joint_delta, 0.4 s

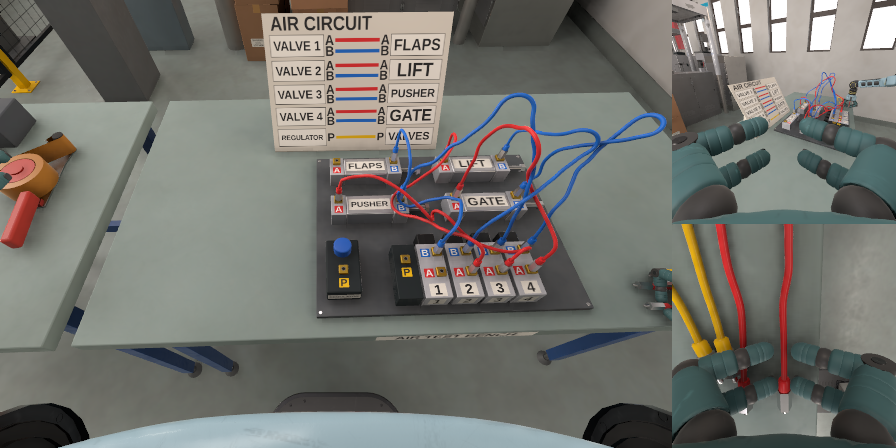R joints -26 66 19 75 66 -75 161, 313 -641 810, 0 -8 -100, -100 3 -1, 14, tips 19 -16 108, 19 14 106, -19 13 105, -19 -13 105. L joints -12 50 41 88 137 -89 18, 415 425 1123, 49 -87 0, -87 -49 1, 26, tips 19 21 109, 19 -21 109, -19 -21 109, -19 21 109. Torso joints 724. Base. Head 0 57. Camera 120 1 1411, 54 0 -84, 0 -100 0

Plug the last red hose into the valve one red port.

R507500489496498503501495t500504501i500498503m500505505r500496505 L500500500502500502501501t500500500i500500500m500499500r500501500 B500500500 E499500
